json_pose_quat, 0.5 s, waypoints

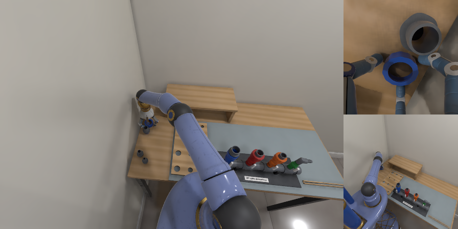R 575 367 18, 1 0 -100, 23 97 0, 69, tips 0 -43 147, 37 20 146, -37 21 146. Base. Camera 15 158 842, 61 6 -79, 10 -100 0
{"arm": {"position": [0.575, 0.367, 0.018], "rotation": [0.005, 0.117, 0.993, 0.000], "gripper": 0.069, "thumb": [0.000, -0.043, 0.147], "index": [0.037, 0.020, 0.146], "middle": [-0.037, 0.021, 0.146]}, "base": [0.000, 0.000, 0.000]}

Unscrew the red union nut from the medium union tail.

{"arm": {"position": [0.560, 0.332, 0.084], "rotation": [0.006, 0.269, 0.963, 0.003], "gripper": 0.064, "thumb": [0.000, -0.039, 0.146], "index": [0.032, 0.019, 0.146], "middle": [-0.033, 0.019, 0.147]}}
